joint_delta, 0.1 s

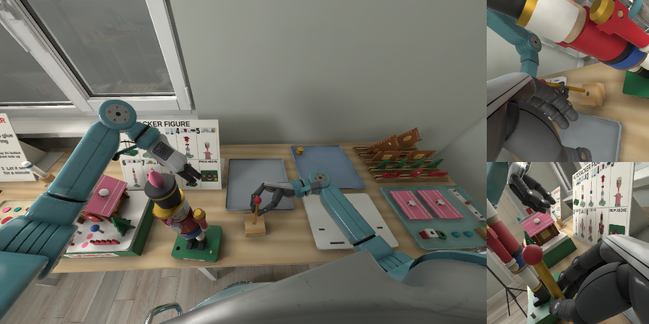R joints 1 23 -3 97 98 -80 -5, 323 -128 135, -52 80 -31, 84 54 0, 6, tips 16 34 124, 23 56 126, 6 56 126. L joints 57 17 -40 84 87 -101 -94, 452 55 228, 22 -27 -94, 78 63 0, 36, tips 15 -22 124, 24 -72 125, 6 -72 125. Torso joints 418. Base. Head -16 48. Camera 111 -22 623, 64 -18 -74, -28 -96 0

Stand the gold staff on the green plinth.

R534485476512477516538494t501512497i499494498m499493497 L500500500499500500499501t500500500i500500500m500500500 B500500500
